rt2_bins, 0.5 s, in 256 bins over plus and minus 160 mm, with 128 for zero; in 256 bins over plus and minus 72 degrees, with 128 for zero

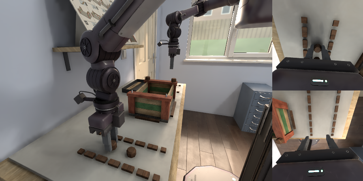R 425 -167 178, 0 0 -100, 17 -98 0, 60. L 468 459 35, 0 0 -100, 9 -100 0, 26. Camera 251 702 323, 43 -83 -34, -89 -45 -3

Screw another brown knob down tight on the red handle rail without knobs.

0 128 128 128 128 128 128 116 132 100 173 128 128 136 255
